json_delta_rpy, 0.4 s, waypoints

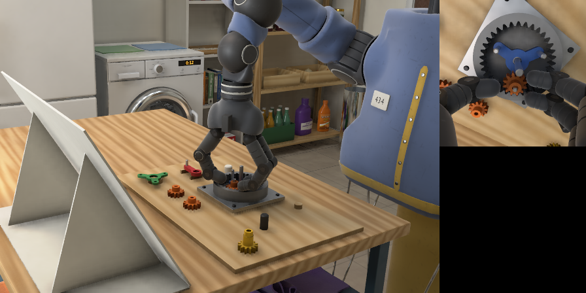R 664 53 43, 0 1 -100, -56 83 1, 31, tips 0 -27 158, 15 26 160, -15 27 160. Camera 1212 891 450, -50 -81 -31, -86 51 3

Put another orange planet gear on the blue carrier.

{"arm": {"position": {"x": 6.1, "y": -3.7, "z": 20.4}, "rotation": {"roll": 0.1, "pitch": 0.1, "yaw": -7.3}, "grip": 0.24, "thumb": {"thumb_x": 0.0, "thumb_y": -3.9, "thumb_z": 0.0}, "index": {"index_x": 0.0, "index_y": 4.0, "index_z": 0.0}, "middle": {"middle_x": 0.0, "middle_y": 3.4, "middle_z": 0.2}}}
